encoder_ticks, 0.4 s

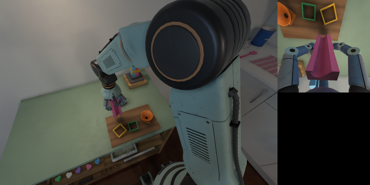R joints -21 17 105 -4 50 -40, 425 166 150, 0 0 -100, 45 89 0, 33, tips 0 -34 146, 29 17 146, -5 3 146. Torso joints 280. Base. Camera 44 181 667, 60 -25 -76, -38 -92 0
1806,2243,3246,2006,2622,1598,33,0,-34,146,29,17,146,-5,3,146,280,0,0,2048

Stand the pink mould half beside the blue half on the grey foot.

1806,2241,3244,2006,2626,1594,19,0,-29,145,23,12,145,0,0,143,280,0,0,2048
